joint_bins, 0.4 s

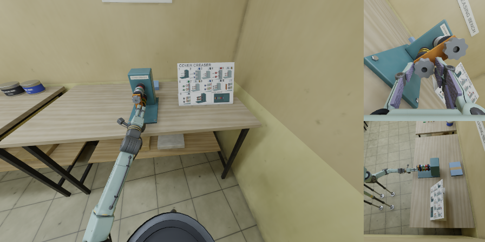R joints -81 47 80 122 -13 -36 89, 849 111 95, 100 -8 -1, -4 -57 82, 49. Torso joints 619. Base. Head -12 40. Camera 239 -17 508, 75 -15 -64, -20 -98 0

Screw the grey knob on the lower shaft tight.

128 128 128 128 128 128 128 72 128 128 128 128 128 128
